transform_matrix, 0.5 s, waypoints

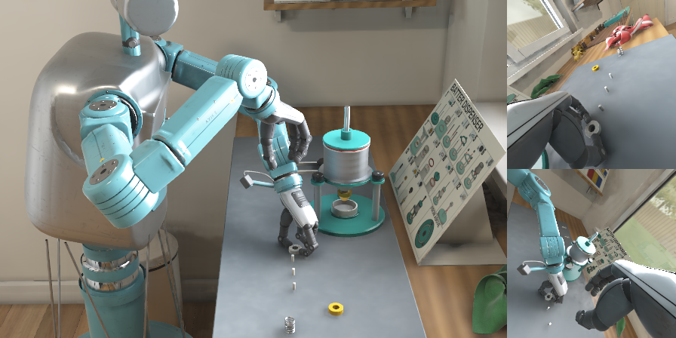R 449 -293 272, 0 0 -100, 77 64 0, 37, tips 15 21 124, 23 73 126, 7 73 125. L 474 -212 5, -12 -12 -99, -71 71 0, 13, tips 18 -27 106, 18 -65 108, 6 -44 63. Base. Camera 448 -1522 865, -4 89 -45, 100 3 -3
right matrix: -0.641 0.767 0.003 0.449 0.767 0.641 0.002 -0.293 0.000 0.003 -1.000 0.272; gripper: 0.037; thumb: 0.015 0.021 0.124; index: 0.023 0.073 0.126; middle: 0.007 0.073 0.125
left matrix: -0.696 -0.708 -0.120 0.474 -0.698 0.706 -0.122 -0.212 0.171 -0.001 -0.985 0.005; gripper: 0.013; thumb: 0.018 -0.027 0.106; index: 0.018 -0.065 0.108; middle: 0.006 -0.044 0.063
base: 0.000 0.000 0.000

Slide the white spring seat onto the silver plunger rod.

left matrix: -0.695 -0.709 -0.121 0.474 -0.698 0.706 -0.120 -0.212 0.170 0.001 -0.985 0.034; gripper: 0.012; thumb: 0.017 -0.026 0.106; index: 0.018 -0.062 0.107; middle: 0.006 -0.044 0.066
